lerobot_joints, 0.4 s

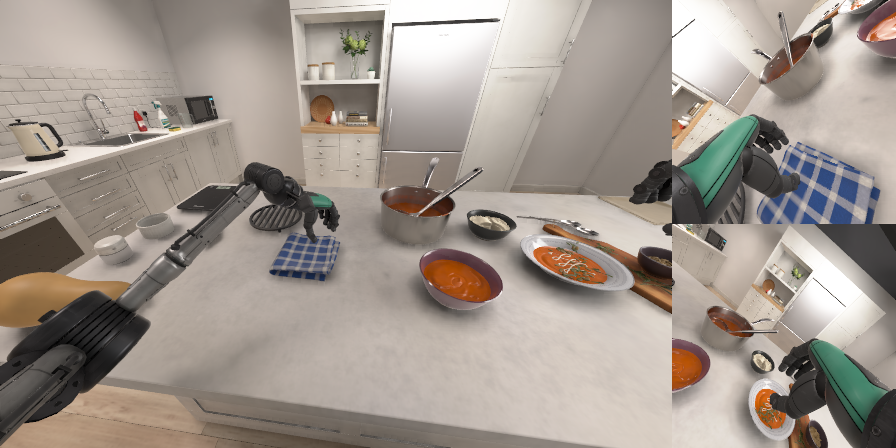R joints 116 104 -81 122 -90 54 -168, 466 -393 250, 42 8 -91, 89 14 42, 35, tips 15 22 125, 21 72 126, 4 73 125, -12 73 122, -28 74 109. L joints 64 31 -40 87 59 -72 -5, 628 107 72, 11 -6 -99, -76 64 -12, 46, tips 15 -16 124, 21 -77 126, 4 -77 125, -12 -78 122, -28 -80 109. Torso joints 240. Camera 150 11 403, 84 11 -53, 12 -99 -2
{"right_j1.pos": 116.2, "right_j2.pos": 103.7, "right_j3.pos": -81.4, "right_j4.pos": 121.7, "right_j5.pos": -90.4, "right_j6.pos": 54.0, "right_j7.pos": -167.7, "right_grip.pos": 37, "right_thumb_x.pos": 14.9, "right_thumb_y.pos": 21.8, "right_thumb_z.pos": 124.7, "right_index_x.pos": 20.6, "right_index_y.pos": 71.7, "right_index_z.pos": 125.5, "right_middle_x.pos": 3.9, "right_middle_y.pos": 72.6, "right_middle_z.pos": 125.1, "right_ring_x.pos": -12.4, "right_ring_y.pos": 72.5, "right_ring_z.pos": 121.7, "right_little_x.pos": -27.8, "right_little_y.pos": 74.4, "right_little_z.pos": 109.4, "left_j1.pos": 64.4, "left_j2.pos": 31.0, "left_j3.pos": -40.4, "left_j4.pos": 87.1, "left_j5.pos": 59.1, "left_j6.pos": -71.5, "left_j7.pos": -4.8, "left_grip.pos": 48, "left_thumb_x.pos": 15.4, "left_thumb_y.pos": -15.9, "left_thumb_z.pos": 124.4, "left_index_x.pos": 21.2, "left_index_y.pos": -77.5, "left_index_z.pos": 125.6, "left_middle_x.pos": 4.0, "left_middle_y.pos": -77.3, "left_middle_z.pos": 125.3, "left_ring_x.pos": -12.3, "left_ring_y.pos": -77.8, "left_ring_z.pos": 121.6, "left_little_x.pos": -27.8, "left_little_y.pos": -80.0, "left_little_z.pos": 109.0, "t1.pos": 239.8}

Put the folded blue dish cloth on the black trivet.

{"right_j1.pos": 116.2, "right_j2.pos": 103.7, "right_j3.pos": -81.4, "right_j4.pos": 121.7, "right_j5.pos": -90.4, "right_j6.pos": 54.0, "right_j7.pos": -167.7, "right_grip.pos": 37, "right_thumb_x.pos": 15.0, "right_thumb_y.pos": 21.8, "right_thumb_z.pos": 124.7, "right_index_x.pos": 20.5, "right_index_y.pos": 71.7, "right_index_z.pos": 125.5, "right_middle_x.pos": 4.0, "right_middle_y.pos": 72.6, "right_middle_z.pos": 125.0, "right_ring_x.pos": -12.4, "right_ring_y.pos": 72.6, "right_ring_z.pos": 121.7, "right_little_x.pos": -27.8, "right_little_y.pos": 74.6, "right_little_z.pos": 109.4, "left_j1.pos": 66.6, "left_j2.pos": 29.4, "left_j3.pos": -43.2, "left_j4.pos": 89.6, "left_j5.pos": 41.9, "left_j6.pos": -83.1, "left_j7.pos": 26.7, "left_grip.pos": 48, "left_thumb_x.pos": 15.3, "left_thumb_y.pos": -16.3, "left_thumb_z.pos": 124.3, "left_index_x.pos": 21.2, "left_index_y.pos": -77.5, "left_index_z.pos": 125.6, "left_middle_x.pos": 4.0, "left_middle_y.pos": -77.3, "left_middle_z.pos": 125.3, "left_ring_x.pos": -12.2, "left_ring_y.pos": -77.4, "left_ring_z.pos": 121.4, "left_little_x.pos": -28.6, "left_little_y.pos": -79.4, "left_little_z.pos": 109.4, "t1.pos": 239.8}
